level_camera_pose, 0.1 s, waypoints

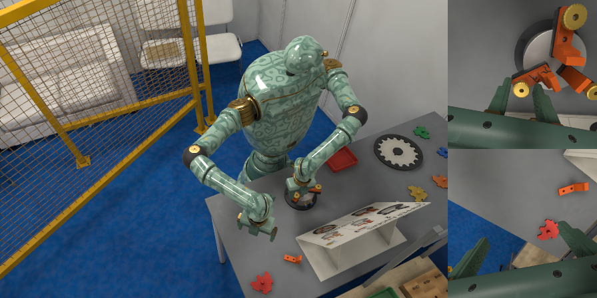R 67 1037 424, 0 100 1, 92 0 -39, 110. L 260 1140 631, -1 100 0, 98 1 21, 35. Base. Camera 2093, -4 79 62, 100 5 0
R517759356500600501592500461110 L565785408499600500598501521035 B500500500

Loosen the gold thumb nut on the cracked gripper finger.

R517759356501600501592500460110 L565785407499600501599501515021 B500500501
